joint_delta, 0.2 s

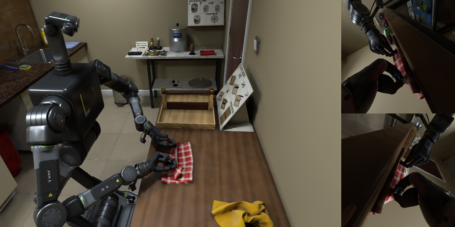R joints 7 40 -45 113 -22 -8 -26, 442 -82 51, 97 8 -21, -7 100 6, 0, tips 16 42 123, 24 55 125, 6 54 125, -10 43 56, -22 42 51. L joints 22 46 -70 116 -58 -29 19, 426 78 49, 98 1 -21, -2 100 -7, 0, tips 16 -41 123, 23 -55 125, 7 -55 125, -10 -43 56, -22 -42 51. Torso joints 332. Base. Camera 545 -855 833, -11 84 -54, 99 11 -4

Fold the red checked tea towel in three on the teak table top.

R460474535490468528486500t501511496i498492497m500493497r500500500l501500500 L471491516487428503536501t501487495i498508497m499506497r500500500l500500500
